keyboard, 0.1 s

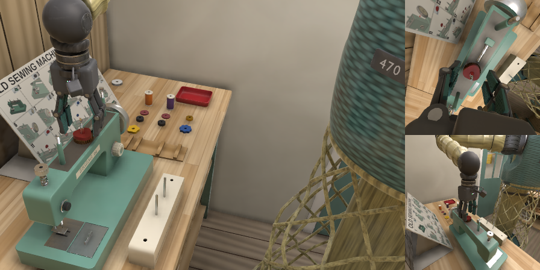R -230 459 659, 0 100 0, 100 0 -2, 59. Base. Camera 694, 5 58 81, 100 -9 0

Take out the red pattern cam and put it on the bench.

> a1 f1 s1 q4 x4
